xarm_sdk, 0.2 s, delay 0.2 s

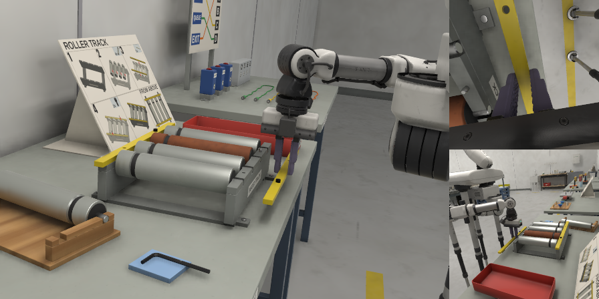R 490 -172 56, 0 0 -100, -100 -2 0, 17. Base. Camera 353 880 377, 24 -93 -27, -96 -27 9
arm.set_servo_cartesian([490.0, -172.2, 56.4, -179.8, -0.2, -89.0])
arm.set_gripper_position(134)
base.move(0.0, 0.0, 0.0)

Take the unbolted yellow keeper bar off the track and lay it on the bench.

arm.set_servo_cartesian([489.7, -172.2, 17.5, -179.6, -0.2, -89.0])
arm.set_gripper_position(0)
